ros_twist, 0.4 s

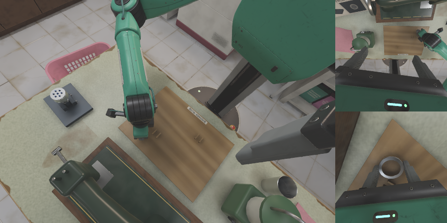R 604 -71 24, 0 0 -100, -55 -83 -1, 58. L 608 187 508, 0 0 -100, 0 -100 0, 110. Camera 692 87 637, -33 -24 -91, -78 61 12

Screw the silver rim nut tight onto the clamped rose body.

right_twist: {linear: {x: 0.000, y: 0.000, z: 0.010}, angular: {x: 0.00, y: 0.01, z: 0.00}}
right_gripper: {position: 0.048}
left_twist: {linear: {x: 0.000, y: 0.000, z: 0.000}, angular: {x: 0.00, y: 0.00, z: 0.00}}
left_gripper: {position: 0.110}
